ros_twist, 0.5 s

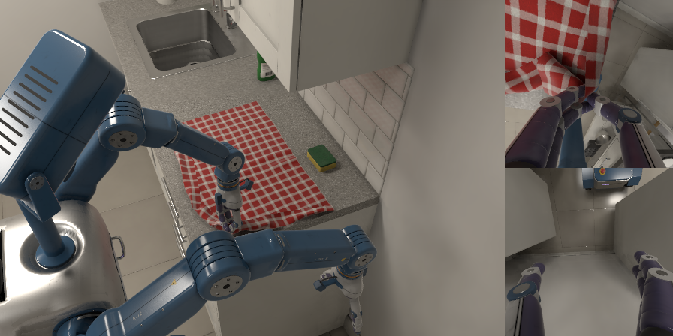R 659 -225 1014, 0 0 -100, 0 100 0, 126, tips 0 -75 146, 12 74 147, -12 74 147. L 492 116 988, -8 -19 -98, 27 -95 16, 0, tips 0 6 146, 12 -6 148, -12 2 144. Camera 253 -686 2095, 25 65 -72, 93 -38 -2

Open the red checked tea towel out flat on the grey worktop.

right_twist: {linear: {x: 0.000, y: 0.000, z: 0.000}, angular: {x: 0.00, y: 0.00, z: 0.00}}
right_gripper: {position: 0.126}
right_thumb: {thumb_x: 0.000, thumb_y: 0.000, thumb_z: 0.000}
right_index: {index_x: 0.000, index_y: 0.000, index_z: 0.000}
right_middle: {middle_x: 0.000, middle_y: 0.000, middle_z: 0.000}
left_twist: {linear: {x: -0.006, y: -0.025, z: -0.030}, angular: {x: -0.15, y: -0.05, z: -0.06}}
left_gripper: {position: 0.000}
left_thumb: {thumb_x: 0.000, thumb_y: 0.000, thumb_z: 0.000}
left_index: {index_x: 0.000, index_y: 0.000, index_z: 0.000}
left_middle: {middle_x: 0.000, middle_y: 0.000, middle_z: 0.000}
